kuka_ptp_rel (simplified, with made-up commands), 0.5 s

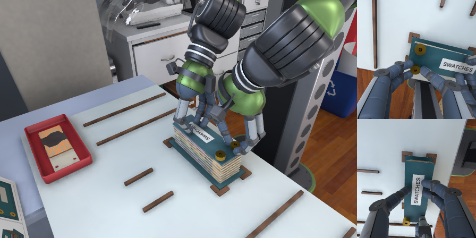R joints -46 15 58 -33 -44 -126, 463 117 95, 0 0 -100, -98 -18 0, 20, tips 0 -19 145, 12 18 147, -12 18 146. L joints 10 -2 79 39 -82 80, 438 218 96, 0 2 -100, 13 -99 -2, 12, tips 0 15 145, 12 -15 147, -12 -13 146. Torso joints 815. Base. Camera 749 465 446, -46 -66 -60, -81 59 -3

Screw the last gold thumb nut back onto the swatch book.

R: GRIP(22.0)
L: PTP_REL {A1 -2.31, A2 5.61, A3 -6.59, A4 -9.04, A5 -16.93, A6 -26.22}
L: GRIP(0.0)
